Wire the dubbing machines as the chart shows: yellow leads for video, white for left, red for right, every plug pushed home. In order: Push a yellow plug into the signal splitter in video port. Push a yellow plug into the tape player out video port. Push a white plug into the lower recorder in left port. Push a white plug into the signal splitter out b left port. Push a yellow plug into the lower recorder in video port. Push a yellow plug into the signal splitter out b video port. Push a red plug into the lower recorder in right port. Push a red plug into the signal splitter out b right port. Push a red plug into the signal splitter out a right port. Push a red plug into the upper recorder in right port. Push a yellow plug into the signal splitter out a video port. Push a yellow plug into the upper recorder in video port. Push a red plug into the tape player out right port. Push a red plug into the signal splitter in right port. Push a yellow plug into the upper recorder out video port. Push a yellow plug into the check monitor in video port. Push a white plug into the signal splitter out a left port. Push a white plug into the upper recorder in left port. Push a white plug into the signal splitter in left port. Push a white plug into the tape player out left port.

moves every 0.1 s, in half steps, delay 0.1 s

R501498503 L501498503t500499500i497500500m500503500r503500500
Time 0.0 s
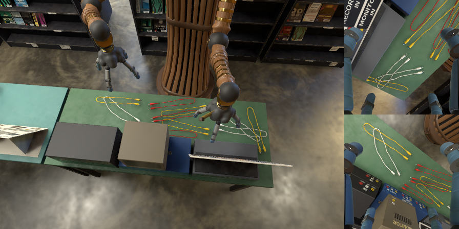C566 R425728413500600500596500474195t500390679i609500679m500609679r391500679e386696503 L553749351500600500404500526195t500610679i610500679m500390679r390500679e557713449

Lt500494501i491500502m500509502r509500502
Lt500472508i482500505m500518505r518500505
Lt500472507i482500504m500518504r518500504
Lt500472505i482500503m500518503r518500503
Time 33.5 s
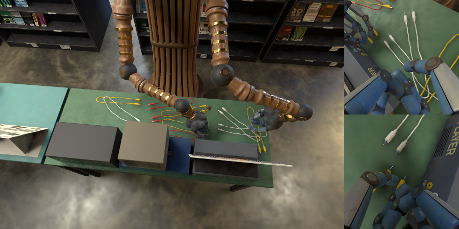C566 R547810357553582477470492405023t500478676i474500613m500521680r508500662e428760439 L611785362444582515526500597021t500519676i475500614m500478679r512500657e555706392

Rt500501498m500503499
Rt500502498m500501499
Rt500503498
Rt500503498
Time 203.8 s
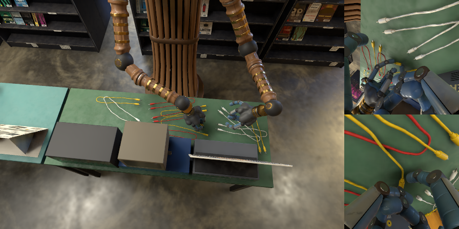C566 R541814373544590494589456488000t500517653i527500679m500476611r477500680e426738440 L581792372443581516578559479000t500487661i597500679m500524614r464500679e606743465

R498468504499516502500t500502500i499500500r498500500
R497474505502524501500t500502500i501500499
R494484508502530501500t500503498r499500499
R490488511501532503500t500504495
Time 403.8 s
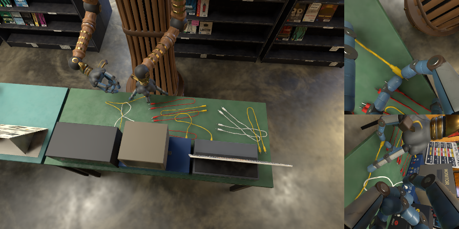C566 R407780419583540460483451415000t500517652i517500679m500476611r483500679e365734548 L453813423500600500486500599005t500513662i626500673m501488662r375500673e506739513

R504500500t500502499 L496482487488518505500
R510504498t500502499 L496478480486522506500
R515506496t500502500 L496478478483524507500t500496498i503500498m500506496r497500498
R516506495t500502500 L495480479483526507500t500496497i502500499m500507494
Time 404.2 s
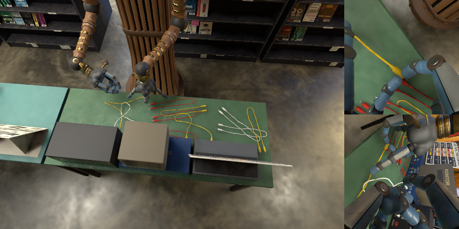C566 R408781419583540460483451415000t500516654i517500679m500475611r483500679e366734548 L452809419496600491500509600005t500513662i628500672m501488662r372500672e507739515

R516506495 L496480480483526507500t500495497i501500499m500508494
R518506496t500504495e495502493 L496480480484526505500t500495496m500509493r498500499
R521506495 L496482482484526505500t500494496
R521508493t500504494 L497486483483524507500i497500502
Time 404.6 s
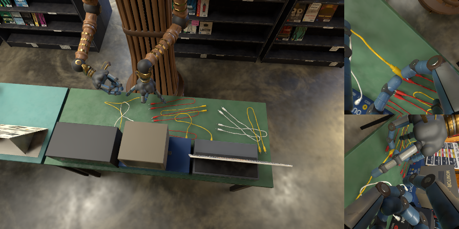C566 R412783417583540460483451415000t500516655i517500679m500476611r483500679e366734547 L450805414489598481520521596005t500512662i629500671m501488662r372500672e509739518

R522508491 L499488484483524507500i495500503
R524508492 L497488483483526507500t500495496
R524510492 L499490484483526507500
R524512492 L498492486483526507500
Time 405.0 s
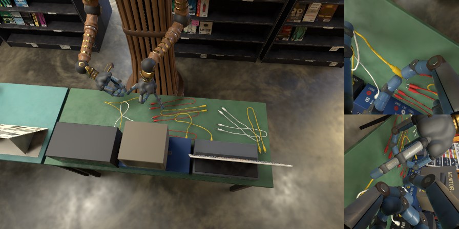C566 R417785415583540460483451415000t500517652i517500679m500476611r483500679e366735545 L449802409479594472536534587005t500512662i625500674m501488662r371500671e511738521

R525512490t500502498 L498492486483526507500i498500501
R524512492t500502499 L499490484485524508500m500508494
R524512492 L499492484485524508500
R524510492t500502500 L498494486483526507500i498500501
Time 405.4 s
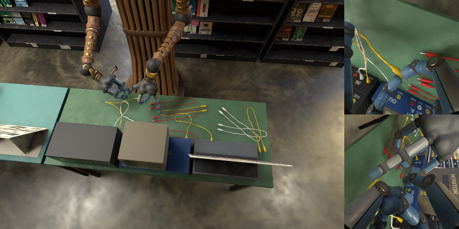C566 R422788413583540460483451415000t500517653i517500679m500476611r483500679e368736542 L448800405469589467550545574005t500512662i623500674m501488662r371500671e513738524

R522508491t500502500 L500494487483526507500
R522508491t500502500 L500494487483524507500
R521510493t500503498 L498494486483524507500
R519510494t500504495 L497494487483526507500
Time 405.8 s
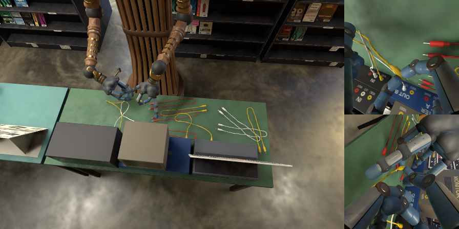C566 R427790410583540460483451415000t500515656i517500679m500476611r483500679e369737539 L447799402457583463561556556005t500512662i621500675m501488662r371500671e515737525

R519508494 L497494487483526507500
R516506495t500504494 L499494488486526506500
R514506494 L499496488486526506500
R513506496 L499496488483526507500
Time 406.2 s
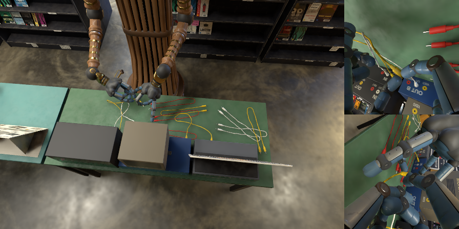C566 R431792409583540460483451415000t500517652i517500679m500476611r483500679e370737537 L446798398446576463567565535005t500512662i621500675m501488662r371500671e516737524

R513504497 L500498491485524508500
R513504497t500502498 L500498491486522506500
R513504497t500502499 L499498493488518505500
R510504498 L500498496491514504500
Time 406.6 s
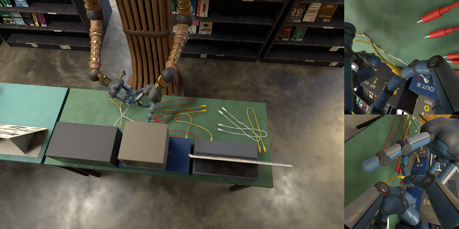C566 R434794407583540460483451415000t500517652i517500679m500476611r483500679e371737536 L446797396436569466569571515005t500512662i621500675m501488662r371500671e516738521

R507504499t500502499 L501498498494510504500
Rt500502499
Rt500502500 Lt500497498i499500500m500506496
Rt500502500 Lt500499499i500500499m500503497r499500499
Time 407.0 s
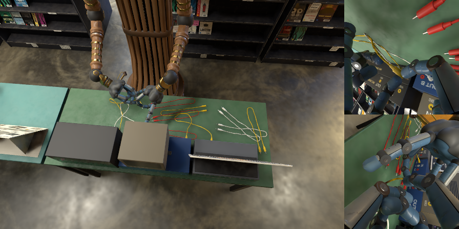C566 R435795407583540460483451415000t500516654i517500679m500475611r483500679e371738535 L446797395433566467568573509005t500512662i621500675m501488662r371500671e516738520

R499498502t500502498 Li502500498r497500498
Rt500504495 Li503500498
Rt500504494 Lt500498498i503500498m500504497
R499498502t500504495 Lt500497498i501500500r499500499
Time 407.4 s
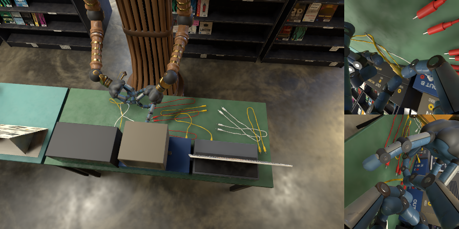C566 R435794407583540460483451415000t500516654i517500679m500476611r483500679e371738535 L446797395433566467568573509005t500513663i622500674m501488661r368500669e516738520

Rt500503496 Li499500501
R499498502 Li497500502r501500500
Li496500502
hold
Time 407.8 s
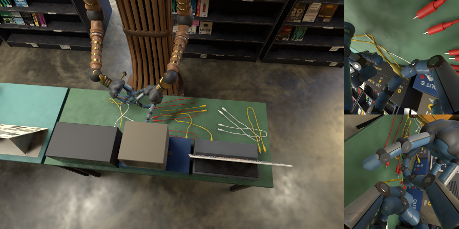C566 R435794407583540460483451415000t500517652i517500679m500476611r483500679e371738535 L446797395433566467568573509005t500513662i622500674m501488661r372500672e516738520

R502500501t500502499 Lr496500497
R509506496496498498500
R516512490490496497500t500502499
R522516487490496497500t500502499
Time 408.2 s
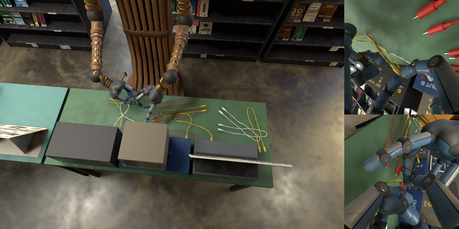C566 R436795406583539460483449416000t500517653i517500679m500476611r483500679e372738534 L446797395433566467568573509005t500513662i620500675m501488661r375500673e516738520

R524516487492498498500t500502500
R523510489t500502500
R518506491498500499500
R511502496t500504495
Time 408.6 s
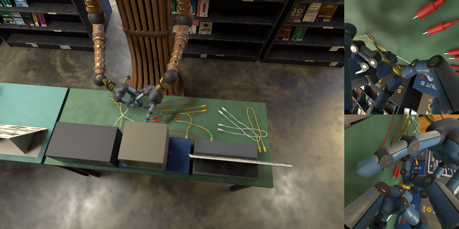C566 R441798403584535460484445418000t500515656i517500679m500476611r483500679e374739530 L446797395433566467568573509005t500513662i620500675m501488661r375500673e516738520

hold
Rt500504494
hold
Ri491500498r508500498
hold
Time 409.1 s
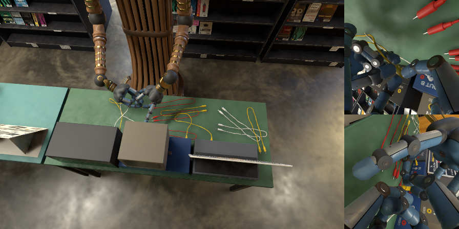C566 R442798402585535460484445418000t500517652i517500679m500476611r483500679e375739529 L446797395433566467568573509005t500513662i620500675m501488661r375500673e516738520

Ri491500497r509500498
Rt500502499i490500496r508500497
Ri488500495r510501496
Rt500502499i488500494r512501494
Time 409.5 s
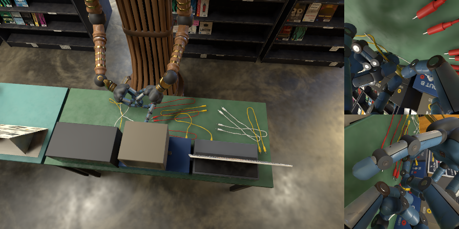C566 R442798402585535460484445418000t500517653i511500679m500476611r489500679e375739529 L446797395433566467568573509005t500513662i620500675m500488661r375500673e516738520

Rt500502499i485500491r513501493
Rt500502500i484500490r515501491
Rt500502500r516501490
hold
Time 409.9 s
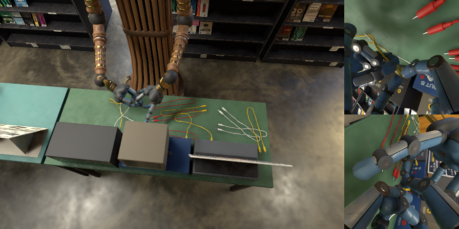C566 R442798402585535460484445418000t500516655i510500679m500476611r489500679e375739529 L446797395433566467568573509005t500513662i620500675m500488661r375500673e516738520

Lt500496497i499500500m500504498
hold
hold
Lt500498499m500502499r497500498
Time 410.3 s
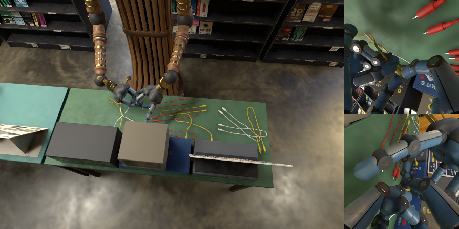C566 R442798402585535460484445418000t500515657i510500679m500476611r489500679e375739529 L446797395433566467568573509005t500512662i619500675m500488662r375500673e516738520

Lt500501500m500500499r499500500
L500498500m500499500
Lt500502500m500498500
Lt500503500m500497500r500500501
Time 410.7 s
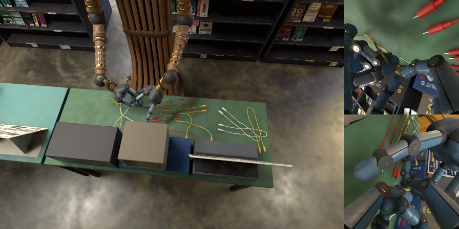C566 R442798402585535460484445418000t500516656i510500679m500476611r489500679e375739529 L446797395433566467568573509006t500513662i619500675m500487661r375500673e516738519

L499500502t500504500i502500499m500496500r500500501
Lt500508500i513500493m500492501r490500493
Li516500491r492500494
Li516500490m500495501r486500490
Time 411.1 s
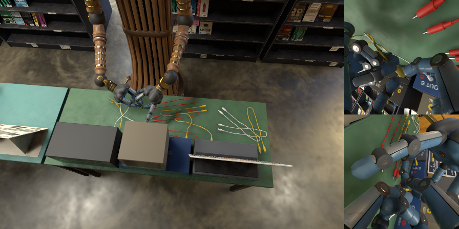C566 R442798402585535460484445418000t500516656i510500679m500476611r489500679e375739529 L445797395433566467568573509019t500520662i626500672m500481662r370500670e516738519

Li514500490r489500492
Li511500491r489500491
L503500499
L505498498i504500497
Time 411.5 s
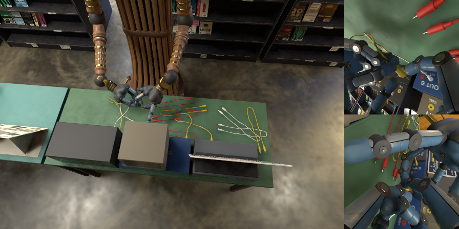C566 R442798402585535460484445418000t500515657i510500679m500476611r489500679e375739529 L445797395433566467568573509025t500523662i643500660m500478663r357500660e516738519

L509494500
L517486502r499500499
L526478506
L533474510
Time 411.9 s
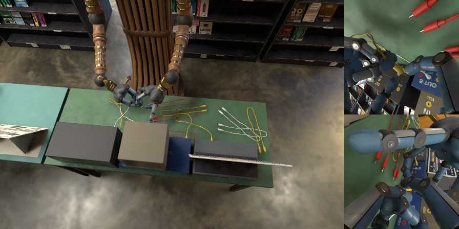C566 R442799402585535460484445418000t500516656i510500679m500476611r489500679e375739529 L448795395433566467568573509025t500523662i646500658m500478663r355500658e516738520

L535470511
L527476509500502500500
L513488504
hold
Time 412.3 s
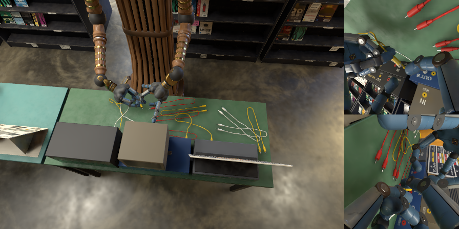C566 R442798402585535460484445418000t500516656i510500679m500476611r489500679e375739529 L455790397433567467568573508025t500523662i646500658m500478663r354500658e518737523

hold
hold
R501498503500504509500 L514496503504504497500
R502498501502510519500 L530492504506510496500
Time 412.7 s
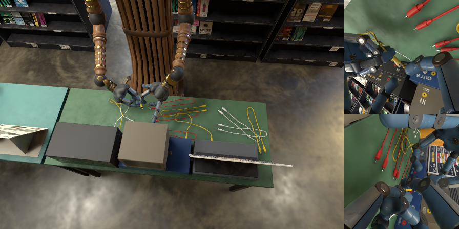C566 R442799402584536459484445418000t500516656i510500679m500476611r489500679e375739529 L455790397433567468568572508025t500523662i646500658m500478663r354500658e518737522

R506496496504514524500 L538490499509516496500
R510496494503514526500 L544492497512518495500
R511496487502516528500 L545492496514520494500
R511496483504518529500 L543492495515520492500
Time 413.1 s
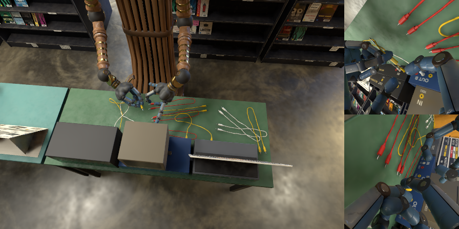C566 R443799401572551453486444418000t500515656i510500679m500476611r489500679e373738533 L464789397432571481572570505025t500523662i646500658m500478663r354500658e515739516

R512496481504518529500 L541494494515520492500
R513498479504516529500 L537494494515520492500
R513498475504516529500 L533496492515520492500
R510498471504518529500 L530498490515520492500
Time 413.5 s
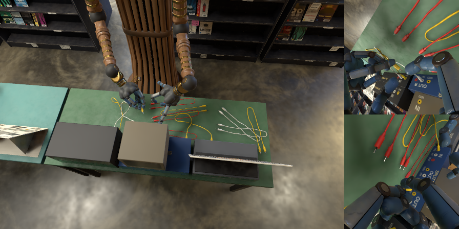C566 R445799396553566447488443418000t500516656i510500679m500476611r489500679e375738532 L473788396434575499575566502025t500523662i646500658m500478663r354500658e509740502

R511498470504518529500 L526500488515522492500
R511498470504516529500 L523498489513520493500
R509498478501510521500 L513496493509514496500
R505500489501506512500 L504498497506508496500
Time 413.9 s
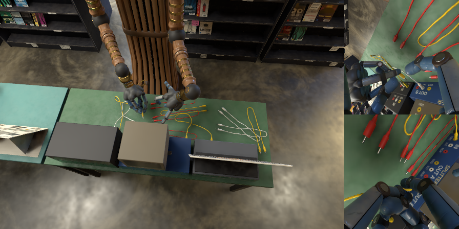C566 R447799388532576443490443419000t500516656i510500679m500476611r489500679e380739524 L479788394438577515578563497025t500523662i646500658m500478663r354500658e502738487

R502502496501504507500 L503498499e503496481
R501500494500504504500 L504498500502504496500
R501500494502504505500 L504498500502504496500e508496484
R502502492501502507500 L500496496503504499500e513496482
